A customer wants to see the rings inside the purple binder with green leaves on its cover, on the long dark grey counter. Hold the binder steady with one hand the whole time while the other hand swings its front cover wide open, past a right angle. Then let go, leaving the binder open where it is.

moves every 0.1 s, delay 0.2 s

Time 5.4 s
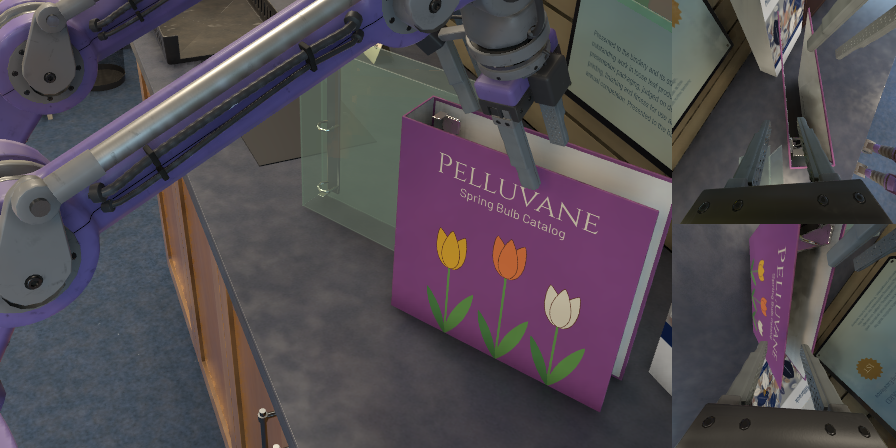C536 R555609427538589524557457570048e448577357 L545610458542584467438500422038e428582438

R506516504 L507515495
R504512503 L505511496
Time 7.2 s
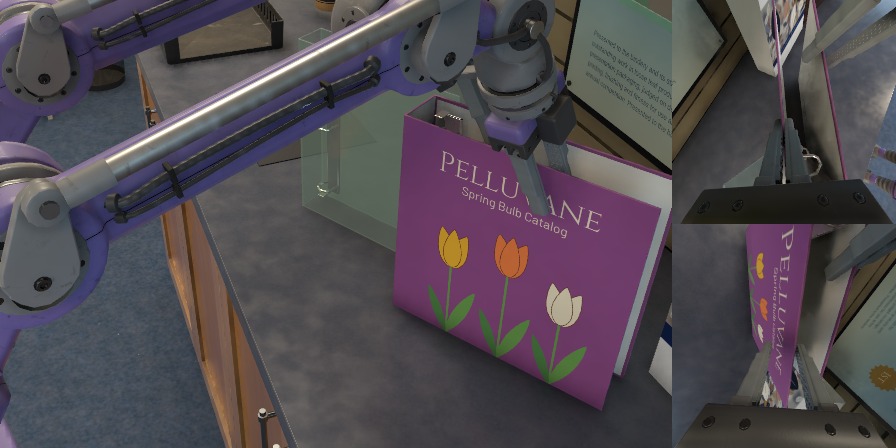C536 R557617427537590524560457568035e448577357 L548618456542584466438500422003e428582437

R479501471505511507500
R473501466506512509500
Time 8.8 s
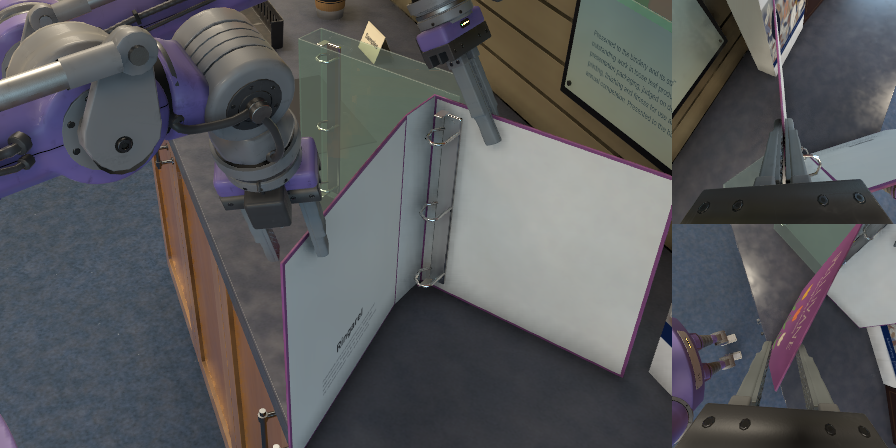C536 R487617406515591538599488491035e395565321 L548618456542584467438500422003e428582437

R468499534506512509500
R474499533506510508500
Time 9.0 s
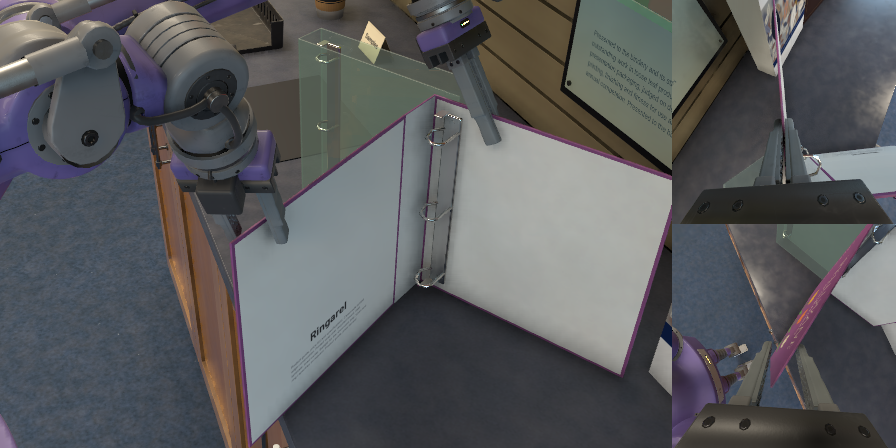C536 R478617413513590541598495480035e394566317 L548618456542584467438500422003e428582437

R481500530505508506500
R487500524504507505500
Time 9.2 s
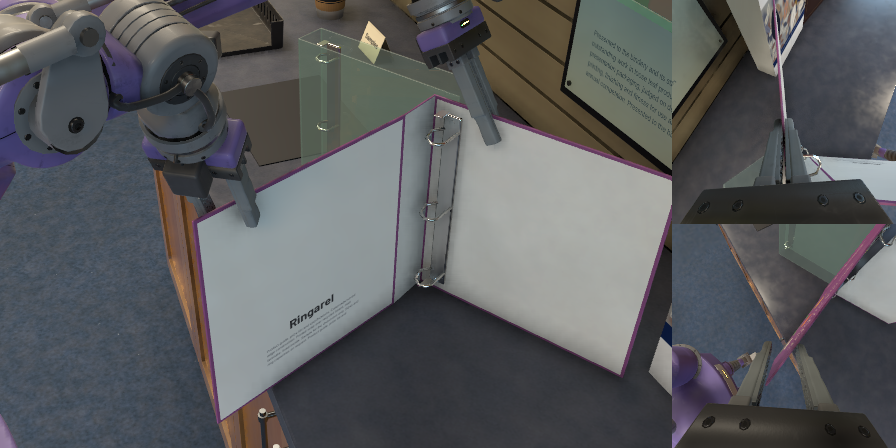C536 R472616420511589544596502472035e396566315 L548618456542584466438500422003e428582437

R491500518503505504500
R495500512502503502500
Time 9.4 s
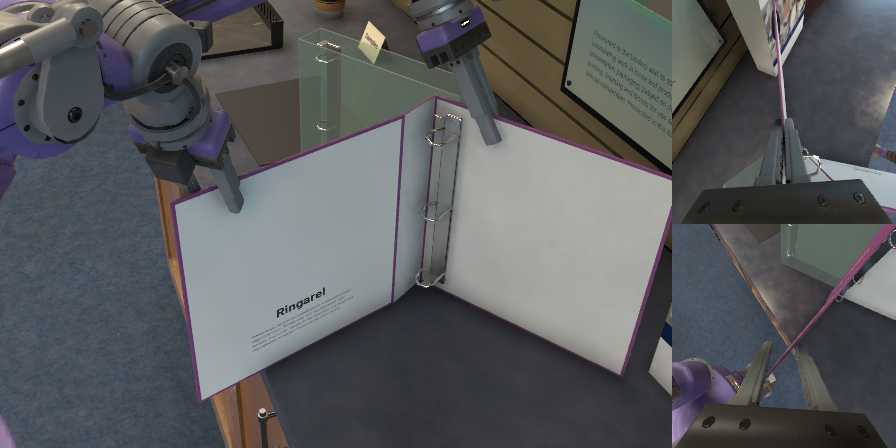C536 R469617425510588546594506467035e398566316 L548618456542584466438500422003e428582437

R498500506501502501500
hold
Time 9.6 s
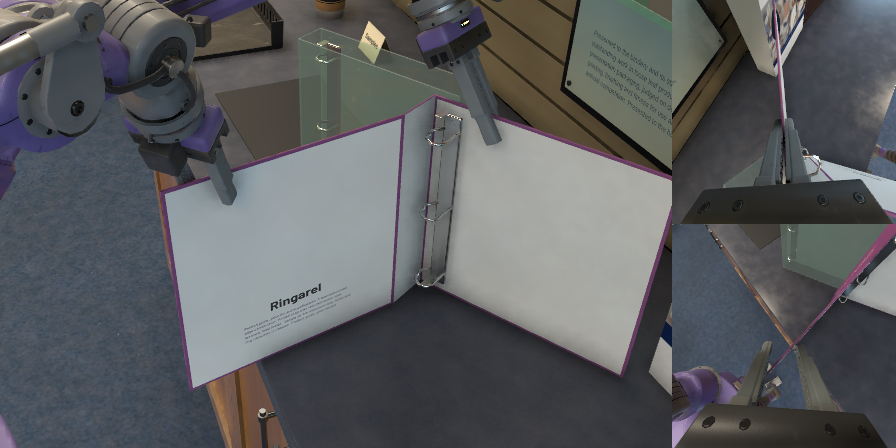C536 R468617428510588547593508465035e400566316 L548618456542584466438500422003e428582437

hold
R499497499500500500516
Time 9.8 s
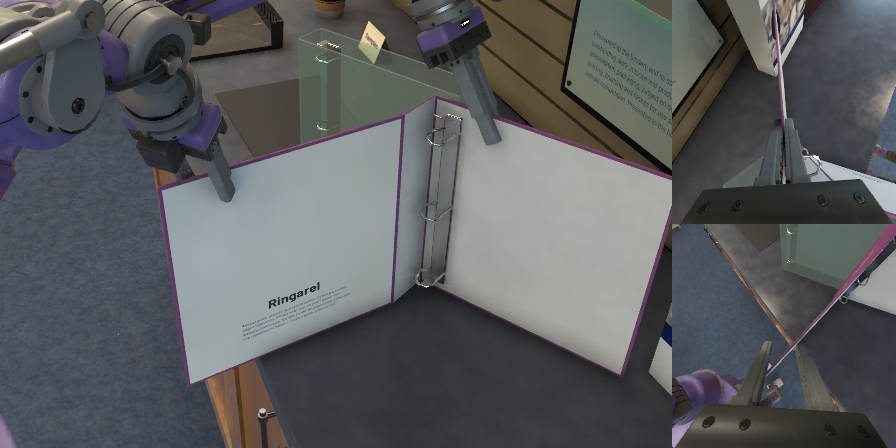C536 R468617429510588547593509464035e400566316 L548618456542584466438500422003e428582437

R499494497 L500500500500500500535
R499488494
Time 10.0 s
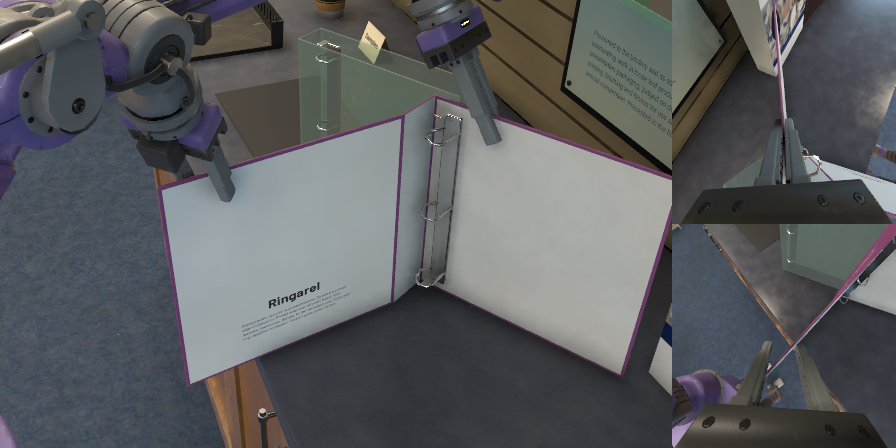C536 R468616429510588547593509464035e400566316 L548618456542584466438500422003e428582437

R499481490
R499475484
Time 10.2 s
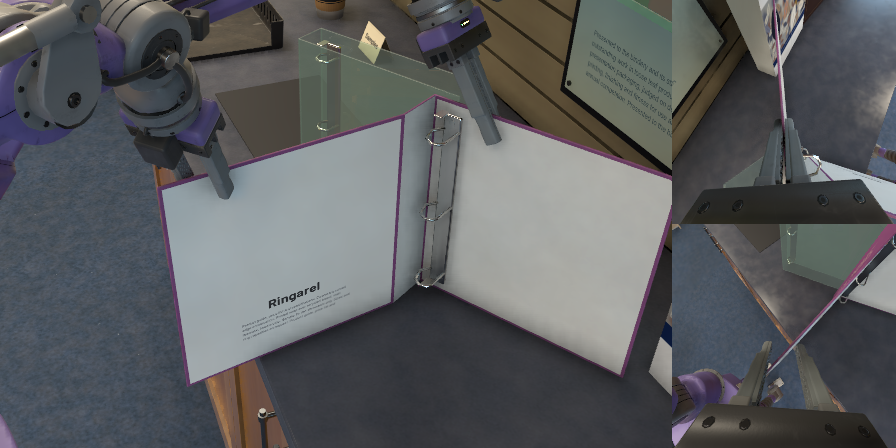C536 R468614427510588547593509464035e399566315 L548618456542584466438500422005e428582437

R499471478500500500536 L499499500
R500469472 L496492502
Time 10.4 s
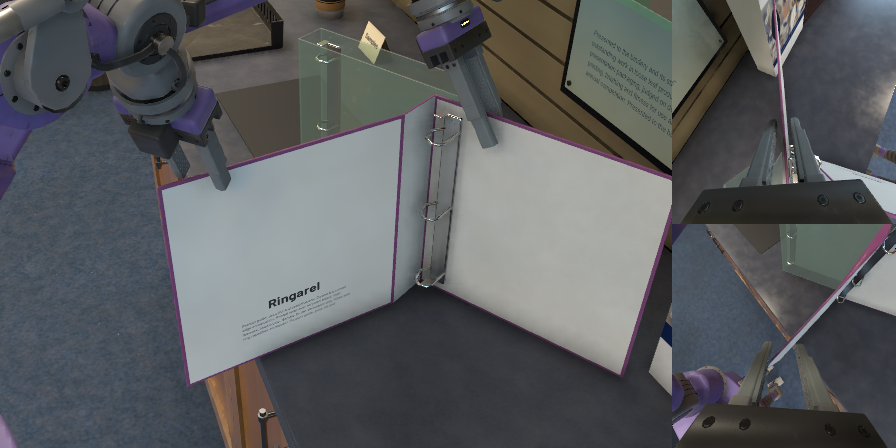C536 R467608424510588547593509464045e398566314 L548618456542584466438500422034e428582437

R501470468500500500521 L492484505
R502474464 L486475508
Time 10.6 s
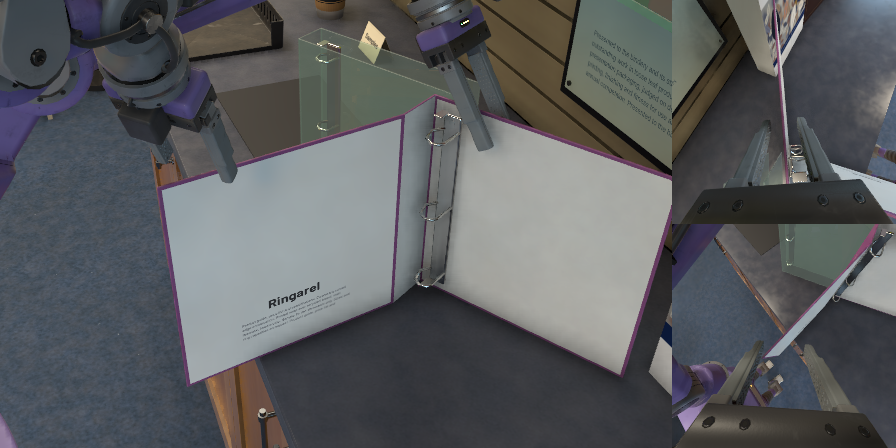C536 R467601418510588547593509464071e395567313 L547617456542584466438500422038e428582437

R503478462 L479468511500500500526
R503483464 L471465513
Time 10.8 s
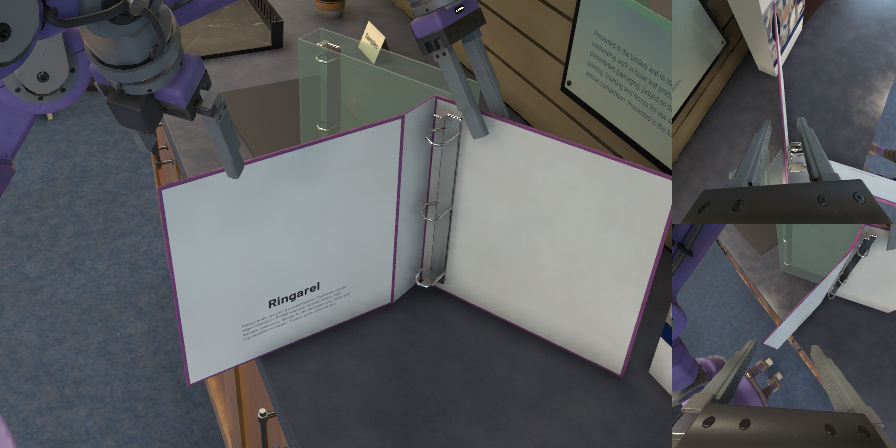C536 R468595410510588547593509464080e391568313 L545611458542584467438500422038e427582438

R503489468 L466466513500500500540
R503493476 L461470512500500500527
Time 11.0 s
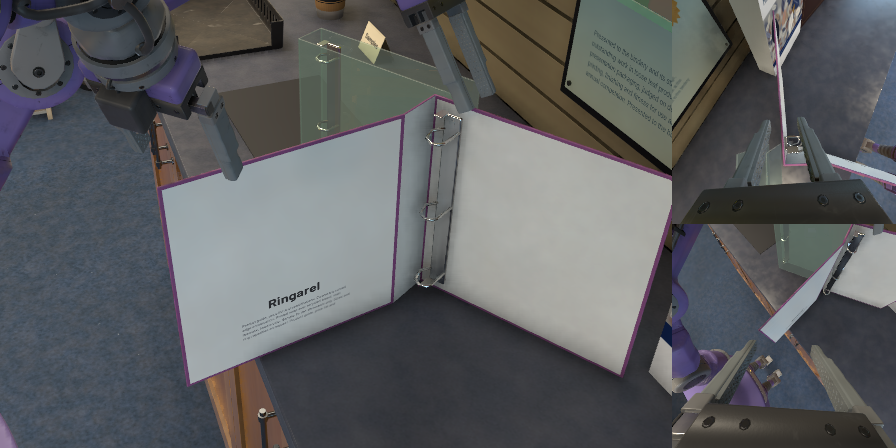C536 R469591402510588547593509464080e386569314 L538604461542585467438500422053e424580438

R503496483 L459475512
R501498491 L460480511
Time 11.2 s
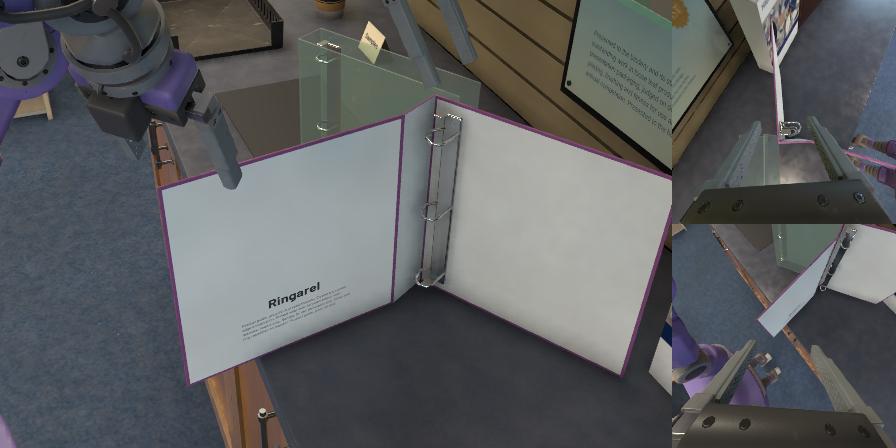C536 R469589396510587547593509464080e383569315 L530597463542584467438500422080e419577438

L463485509
R501500500 L470489507
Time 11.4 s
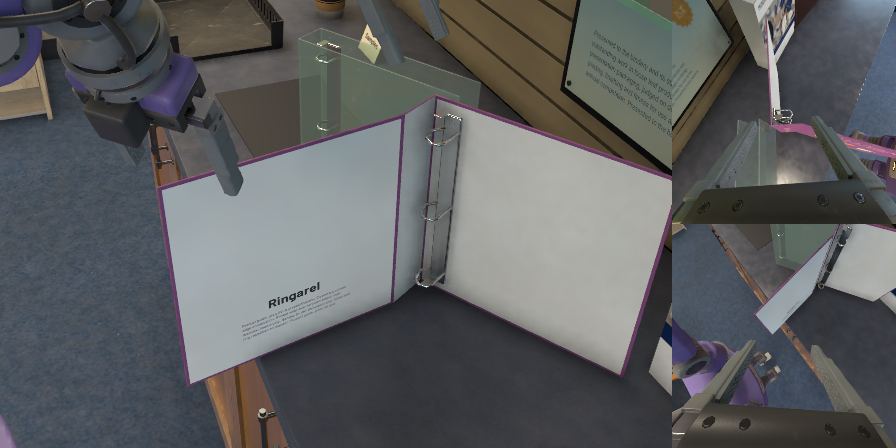C536 R470589394510588547593509464080e382569316 L521592466542584467438500422080e413573436

L479493505
L489497502
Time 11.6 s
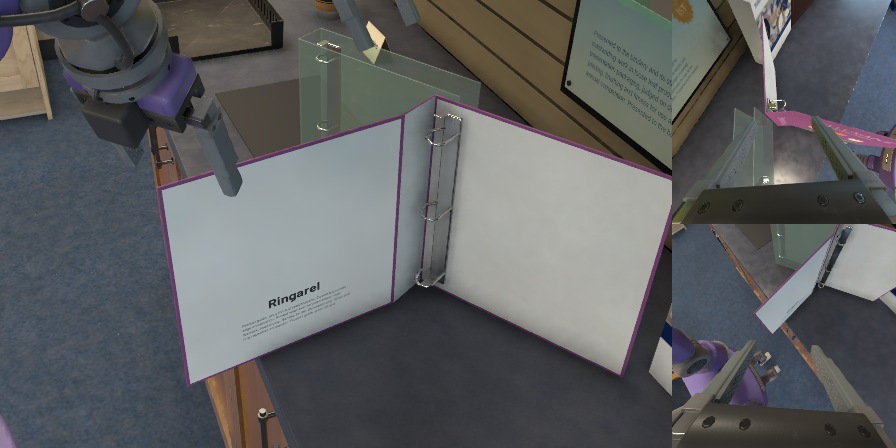C536 R470589394510588547593509464080e382569316 L514589467542584467438500422080e408571435

hold
hold
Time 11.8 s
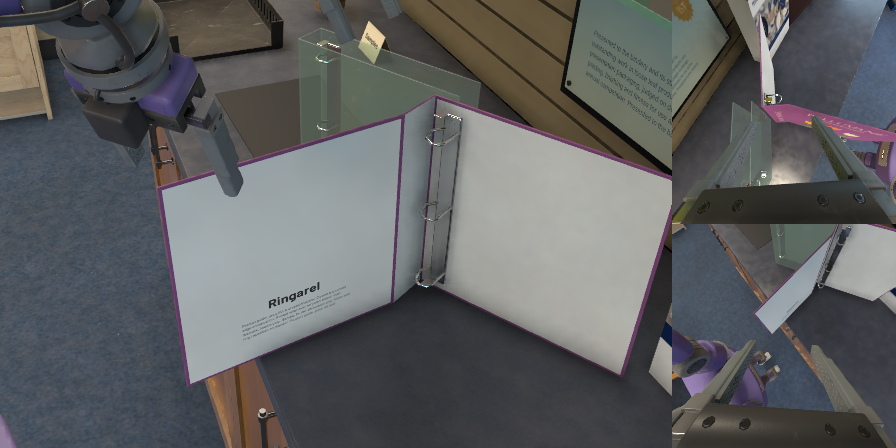C536 R470589394510588547593509464080e382569316 L511589468542584467438500422080e406570434

hold
hold
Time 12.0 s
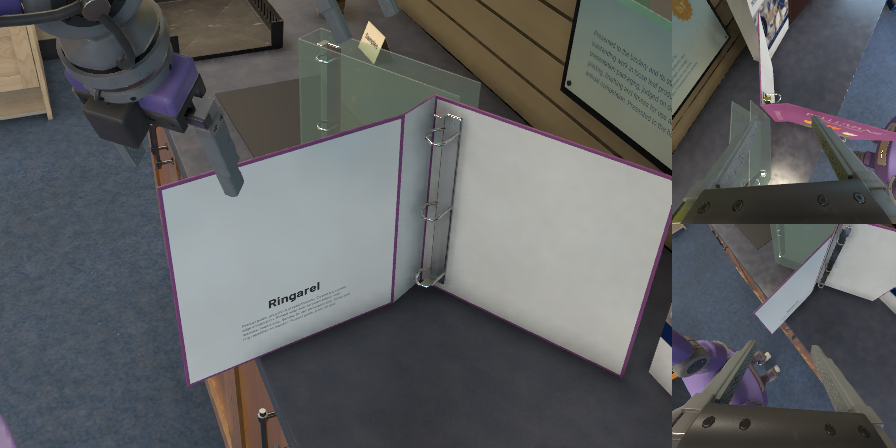C536 R470589394510588547593509464080e382569316 L511589468542584467438500422080e406570434

hold
hold
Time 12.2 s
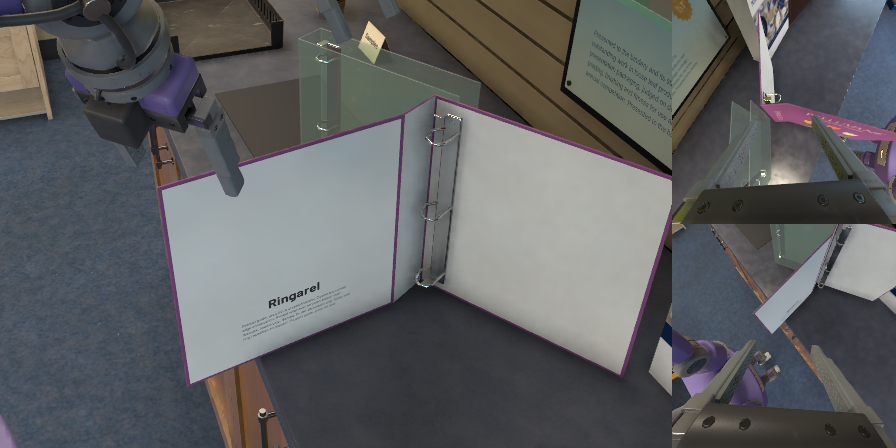C536 R470589394510588547593509464080e382569316 L511589468542584467438500422080e406570434

hold
hold
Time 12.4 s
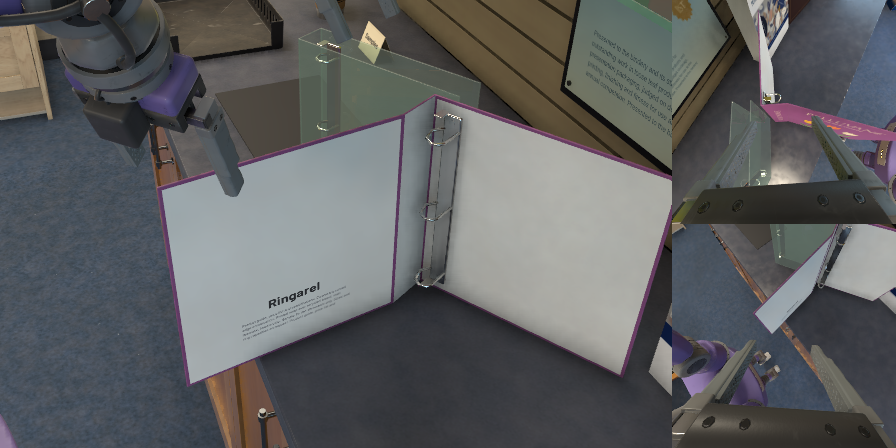C536 R470589394510588547593509464080e382569316 L511589468542585467438500422080e406570434

hold
hold
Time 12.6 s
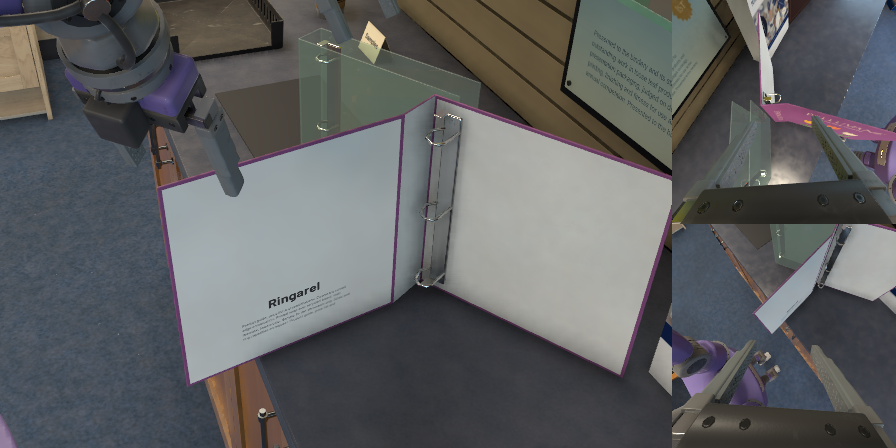C536 R470589394510588547593509464080e382569316 L511589468542585467438500422080e406570434

hold
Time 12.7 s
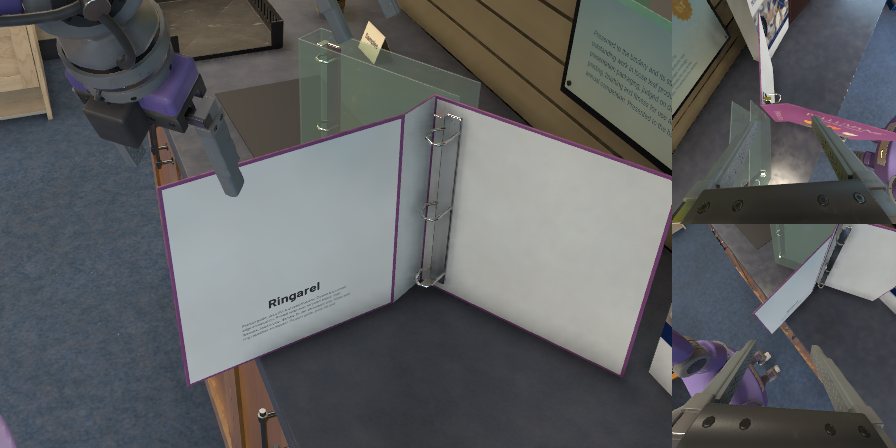C536 R470589394510588547593509464080e382569316 L511589468542585467438500422080e406570434

hold
hold
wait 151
done
